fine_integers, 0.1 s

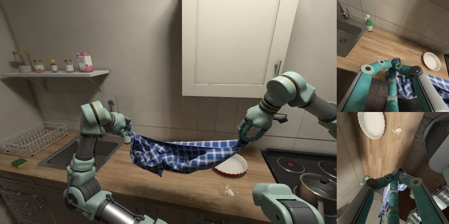R 380 15 462, 29 31 -91, -93 30 -20, 0, tips 0 -5 148, 8 6 147, -3 5 147. L 370 535 459, 79 3 -61, 49 -64 59, 4, tips 0 7 147, 11 -6 147, -9 -7 147. Camera -209 175 786, 90 23 -37, 23 -97 -3
37975,1451,46166,-16426,21529,926,0,0,-536,14816,754,605,14717,-313,455,14744,37013,53455,45868,23018,10950,11490,425,0,654,14708,1114,-588,14669,-873,-708,14697

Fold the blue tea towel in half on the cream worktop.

36862,941,47577,-16536,21417,786,991,0,1143,13841,-976,-575,13555,1420,-789,13441,36627,55080,47542,22279,11923,11858,206,0,-779,13882,-740,444,13541,889,532,13508
